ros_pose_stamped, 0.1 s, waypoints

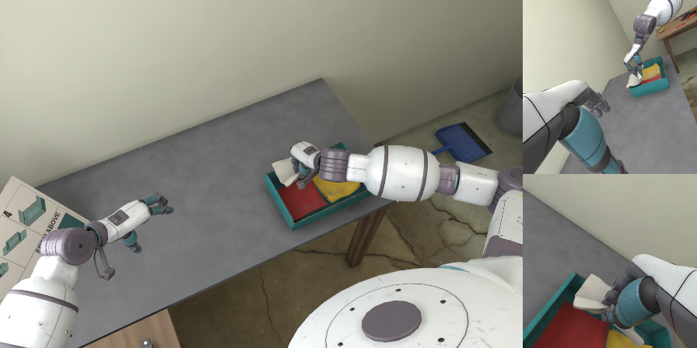R 683 -296 840, 9 -1 -100, 99 -10 9, 0, tips 22 48 154, 30 67 156, 6 63 154. L 681 190 973, 10 -24 -97, -37 89 -26, 111, tips 21 8 153, 30 -124 155, 6 -123 155. Base. Camera 112 144 2007, 46 -24 -85, -51 -86 -4
right_pose: {position: {x: 0.6832, y: -0.2958, z: 0.8401}, orientation: {x: 0.740, y: 0.672, z: 0.029, w: 0.033}}
right_gripper: {position: 0.0000}
right_thumb: {thumb_x: 0.0217, thumb_y: 0.0476, thumb_z: 0.1542}
right_index: {index_x: 0.0299, index_y: 0.0665, index_z: 0.1560}
right_middle: {middle_x: 0.0062, middle_y: 0.0634, middle_z: 0.1543}
left_pose: {position: {x: 0.6810, y: 0.1900, z: 0.9729}, orientation: {x: -0.196, y: 0.972, z: -0.129, w: 0.027}}
left_gripper: {position: 0.1111}
left_thumb: {thumb_x: 0.0211, thumb_y: 0.0078, thumb_z: 0.1534}
left_index: {index_x: 0.0303, index_y: -0.1239, index_z: 0.1549}
left_middle: {middle_x: 0.0062, middle_y: -0.1235, middle_z: 0.1548}
base: {forward: 0.0000, left: 0.0000, turn_left: 0.000}

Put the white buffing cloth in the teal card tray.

right_pose: {position: {x: 0.6814, y: -0.2948, z: 0.8361}, orientation: {x: 0.739, y: 0.671, z: 0.034, w: 0.037}}
right_gripper: {position: 0.0002}
right_thumb: {thumb_x: 0.0225, thumb_y: 0.0606, thumb_z: 0.1504}
right_index: {index_x: 0.0292, index_y: 0.0551, index_z: 0.1521}
right_middle: {middle_x: 0.0056, middle_y: 0.0604, middle_z: 0.1532}
left_pose: {position: {x: 0.6816, y: 0.1902, z: 0.9731}, orientation: {x: -0.204, y: 0.970, z: -0.129, w: 0.027}}
left_gripper: {position: 0.1109}
left_thumb: {thumb_x: 0.0213, thumb_y: 0.0073, thumb_z: 0.1534}
left_index: {index_x: 0.0302, index_y: -0.1233, index_z: 0.1549}
left_middle: {middle_x: 0.0063, middle_y: -0.1230, middle_z: 0.1548}
base: {forward: 0.0000, left: 0.0003, turn_left: 0.000}
